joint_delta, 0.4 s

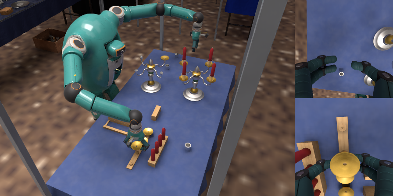R joints 61 73 -72 78 -90 68 19, 474 -450 811, 0 0 -100, -100 1 0, 31, tips 0 -26 129, 12 22 130, -12 22 130. L joints 76 65 -60 69 -91 92 -63, 545 389 966, 0 0 -100, 12 -99 0, 30, tips 0 24 129, 12 -23 130, -12 -23 130. Torso joints 487. Base. Camera 858 -1177 1883, -30 69 -66, 92 39 -2

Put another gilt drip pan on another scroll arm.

R504502503498508507495502t500499500i500501500m500501500 L500500500500500500500499t500500500i500500500m500500500
